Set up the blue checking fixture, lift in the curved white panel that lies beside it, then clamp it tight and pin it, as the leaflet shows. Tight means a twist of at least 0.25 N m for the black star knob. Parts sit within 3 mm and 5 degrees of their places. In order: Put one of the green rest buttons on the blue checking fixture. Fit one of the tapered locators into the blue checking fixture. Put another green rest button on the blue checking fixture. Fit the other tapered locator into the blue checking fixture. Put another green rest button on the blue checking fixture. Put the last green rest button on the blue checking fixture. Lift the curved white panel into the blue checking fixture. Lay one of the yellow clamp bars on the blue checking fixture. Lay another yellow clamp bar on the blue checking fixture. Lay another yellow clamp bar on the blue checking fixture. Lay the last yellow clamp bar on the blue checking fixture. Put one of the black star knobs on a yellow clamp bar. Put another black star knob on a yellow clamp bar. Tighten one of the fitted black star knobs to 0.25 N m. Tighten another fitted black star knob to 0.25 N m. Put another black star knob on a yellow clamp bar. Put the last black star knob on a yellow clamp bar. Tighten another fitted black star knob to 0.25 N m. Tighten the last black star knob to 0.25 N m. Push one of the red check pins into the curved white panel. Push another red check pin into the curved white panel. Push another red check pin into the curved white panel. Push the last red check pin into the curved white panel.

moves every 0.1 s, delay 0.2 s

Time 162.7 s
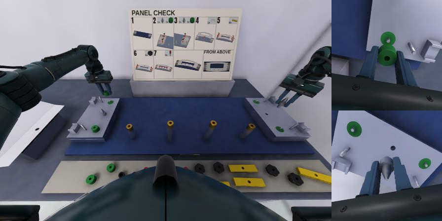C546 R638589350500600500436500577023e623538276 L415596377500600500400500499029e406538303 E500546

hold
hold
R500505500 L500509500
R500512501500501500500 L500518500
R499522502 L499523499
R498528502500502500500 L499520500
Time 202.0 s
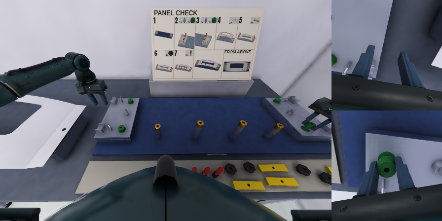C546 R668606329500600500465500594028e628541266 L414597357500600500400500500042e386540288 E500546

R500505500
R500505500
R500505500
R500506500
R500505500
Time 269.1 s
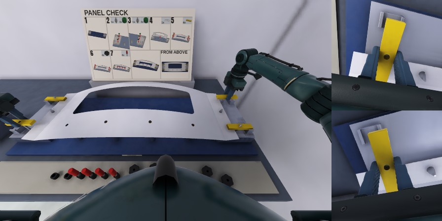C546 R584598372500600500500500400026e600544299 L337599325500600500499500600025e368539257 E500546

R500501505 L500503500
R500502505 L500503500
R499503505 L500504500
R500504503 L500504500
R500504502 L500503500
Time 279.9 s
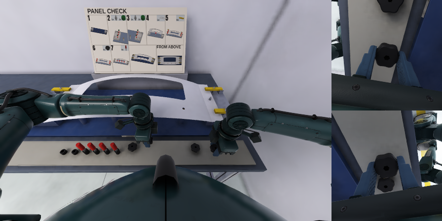C546 R552609304500600500498500400035e622551275 L479606311500600501505499600035e405547302 E500546

R528483553500477499500 L475491503499474500500
R529484554500476500500 L469496504499468500500e474495482
R529484555501476500500 L462498504500463500500e469495476
R529484554501476499500 L458498505500460500500e468495472
R529483555501476499500 L457498505499460500500
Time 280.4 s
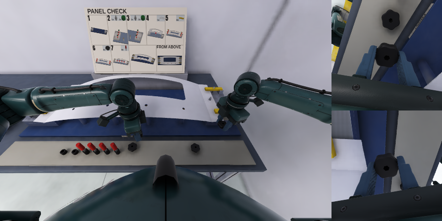C546 R566599330499600499536500407035e620546279 L466599312500600500460500592035e392544293 E500546

R528484554501476499500 L458498505499460500500
R529484554501476499500 L458499504500460500500
R528485553501477499500 L458498504500460500500
R526487551501478499500 L458498505500459501500
R522495542501480499500 L458498505499460501500
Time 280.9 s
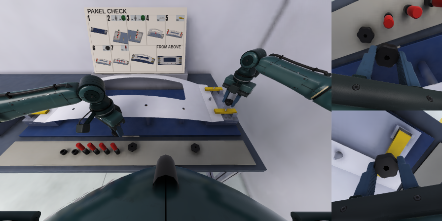C546 R580591359499600499572500431035e609542292 L444599314501600501409500541035e377543276 E500546

R517504532501484499500 L458498505499460500500
R511514520501490499500 L458498504500460500500
R505519510 L459498505500460500500
R502515503 L459498505500460500500
L458498504500460500500
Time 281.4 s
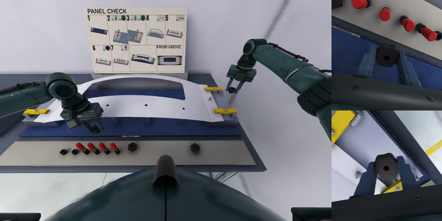C546 R589592376499600500588501453035e596541301 L422597317500600500405500468035e370541261 E500546

L458498504500460500500
L458498505500460500500
L458498505500460501500
L458498505500460501500
L459498504500460500500
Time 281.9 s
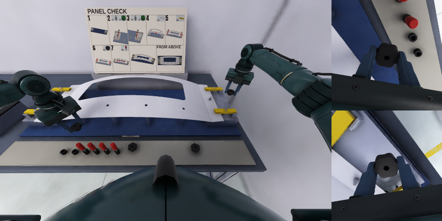C546 R589594377499600500588501453035e596542301 L399596319501600500452500412035e367539251 E500546

L458498504500460500500
L459498505500460500500
L458498505500460500500
L458498505500460500500
L458498504500460500500e500497502
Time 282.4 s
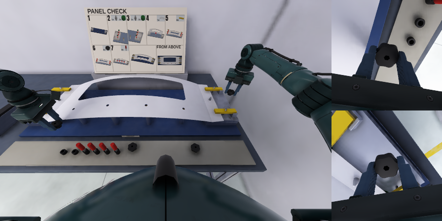C546 R589594377499600500588501453035e596542301 L377595321501600500524500403035e366539247 E500546

L459498504499460500500e500497504
L459498505500461501500e500499507
L464499505500465501500e501501508
L469498504500469501500
L476499502500474500500
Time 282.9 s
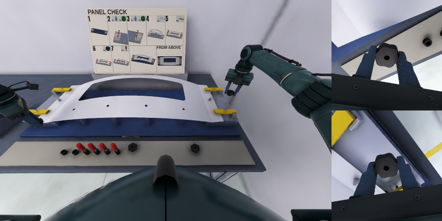C546 R589595377499600500588501453035e596542301 L357595323501600500578499438035e366539249 E500546

L482500502500479500500
L485501502500485500500
L487501501500491501500
L492501501
L497500500500499500500
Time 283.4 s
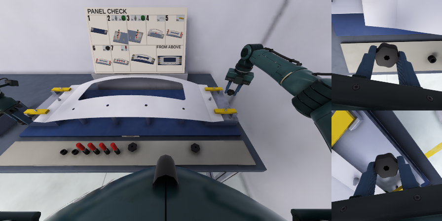C546 R589594377499600500588501453035e596542301 L344594325501600500598499479035e367539254 E500546

L500500500
hold
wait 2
B504502500
B515508500
B529516501
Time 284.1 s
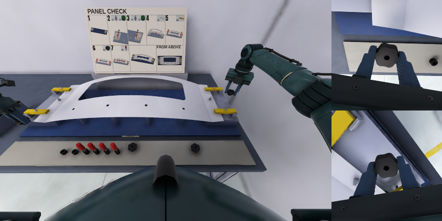C546 R589594377499600500588501453035e596542301 L343595325500600500598500481035e367539254 E500546

B540523501
R499501502499500499500 B545526501
B543524501
B534519501
B521511500
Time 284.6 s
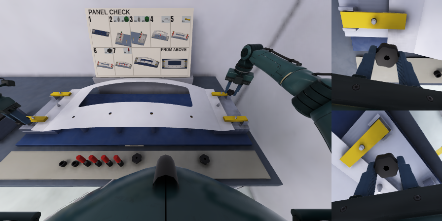C546 R589594377500600500588500453035e595542304 L343595325500600500598500481035e366539256 E500546

hold
hold
hold
hold
hold
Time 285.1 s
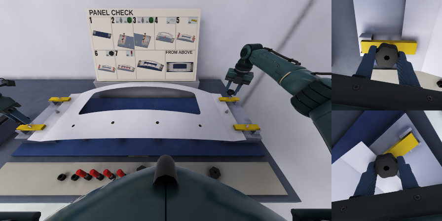C546 R589594377500600500588500453035e596542302 L343594325500600500598500481035e367539254 E500546

hold
hold
R500501500 L500501500
R501503499 L501503499
R502504497 L502504499
R502504497 L501504498
